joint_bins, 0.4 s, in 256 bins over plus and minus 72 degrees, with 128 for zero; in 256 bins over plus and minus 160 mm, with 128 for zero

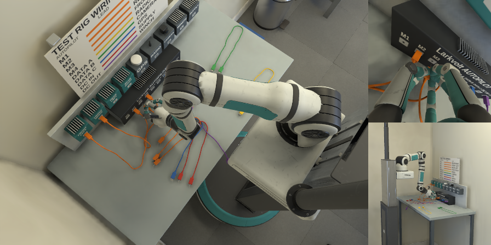R joints -29 75 114 27 -67 113, 562 160 904, 86 0 -52, -16 -95 -26, 6, tips 0 -9 142, 8 -2 142, 5 8 142, -4 14 144, -11 -11 144. Torso joints 918. Base. Camera 192 420 2126, 16 -24 -96, -79 -61 2

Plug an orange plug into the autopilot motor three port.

130 127 126 127 131 127 0 128 128 128 128 128 128 128 128 128 128 128 128 128 128 128 128 128 128 128
